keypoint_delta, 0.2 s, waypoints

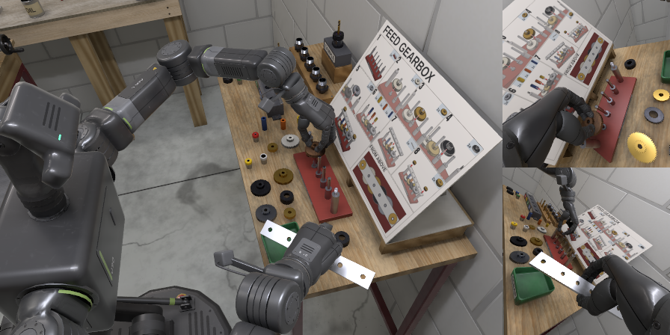R 54 644 352, 20 93 31, 51 -37 77, 26, tips 15 26 124, 23 67 125, 6 67 125, -10 43 56, -22 42 51. L 94 681 671, 0 100 0, -89 0 45, 11, tips 15 -31 124, 24 -55 125, 7 -58 126, -10 -42 56, -22 -41 51. Base. Camera 782, -8 74 66, 99 10 0

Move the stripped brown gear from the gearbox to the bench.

R500499500507495512492506489t502524492i499486496m499488495r500500500l500500500 L499488501510500496491500505t501488496i499507498m499509496r500500500l500500500 B500500500
